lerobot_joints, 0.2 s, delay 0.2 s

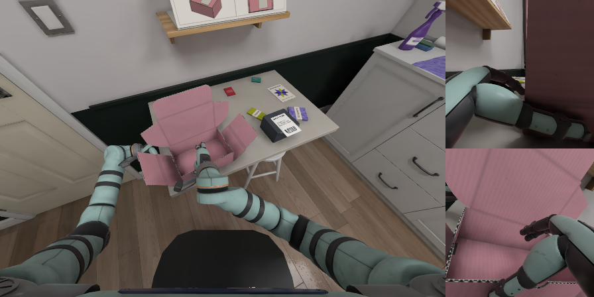R joints 31 3 -55 115 6 -98 100, 417 95 840, 30 36 -89, 95 -5 30, 81, tips 13 -10 103, 18 89 104, 4 89 105. L joints 22 24 8 72 136 -96 -13, 481 209 793, -20 -87 -46, -77 43 -48, 74, tips 53 19 92, 20 -67 104, 3 -68 105. Torso joints 206. Base. Head 0 47. Camera 159 2 1314, 55 0 -84, 0 -100 0
{"right_j1.pos": 30.5, "right_j2.pos": 3.4, "right_j3.pos": -54.6, "right_j4.pos": 114.8, "right_j5.pos": 6.1, "right_j6.pos": -98.5, "right_j7.pos": 100.2, "right_grip.pos": 100, "right_thumb_x.pos": 13.4, "right_thumb_y.pos": -10.3, "right_thumb_z.pos": 103.2, "right_index_x.pos": 17.6, "right_index_y.pos": 89.5, "right_index_z.pos": 104.0, "right_middle_x.pos": 3.6, "right_middle_y.pos": 89.4, "right_middle_z.pos": 105.2, "left_j1.pos": 22.4, "left_j2.pos": 23.8, "left_j3.pos": 8.4, "left_j4.pos": 72.3, "left_j5.pos": 136.1, "left_j6.pos": -95.8, "left_j7.pos": -13.4, "left_grip.pos": 91, "left_thumb_x.pos": 53.3, "left_thumb_y.pos": 18.8, "left_thumb_z.pos": 91.7, "left_index_x.pos": 19.8, "left_index_y.pos": -67.1, "left_index_z.pos": 104.1, "left_middle_x.pos": 3.3, "left_middle_y.pos": -67.9, "left_middle_z.pos": 104.9, "t1.pos": 206.1, "forward.pos": 0.0, "left.pos": 0.0, "turn_left.pos": 0.0, "pan.pos": 0.1, "tilt.pos": 47.0}

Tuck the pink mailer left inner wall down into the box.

{"right_j1.pos": 30.6, "right_j2.pos": 3.4, "right_j3.pos": -54.7, "right_j4.pos": 114.7, "right_j5.pos": 5.9, "right_j6.pos": -98.4, "right_j7.pos": 100.3, "right_grip.pos": 100, "right_thumb_x.pos": 14.0, "right_thumb_y.pos": -8.3, "right_thumb_z.pos": 103.6, "right_index_x.pos": 17.5, "right_index_y.pos": 89.5, "right_index_z.pos": 104.5, "right_middle_x.pos": 3.6, "right_middle_y.pos": 89.9, "right_middle_z.pos": 105.5, "left_j1.pos": 22.3, "left_j2.pos": 23.8, "left_j3.pos": 8.3, "left_j4.pos": 72.4, "left_j5.pos": 136.1, "left_j6.pos": -95.9, "left_j7.pos": -13.4, "left_grip.pos": 86, "left_thumb_x.pos": 54.8, "left_thumb_y.pos": 18.9, "left_thumb_z.pos": 91.1, "left_index_x.pos": 14.2, "left_index_y.pos": -61.0, "left_index_z.pos": 106.7, "left_middle_x.pos": 3.3, "left_middle_y.pos": -67.8, "left_middle_z.pos": 104.9, "t1.pos": 206.1, "forward.pos": 0.0, "left.pos": 0.0, "turn_left.pos": 0.0, "pan.pos": 0.3, "tilt.pos": 47.0}
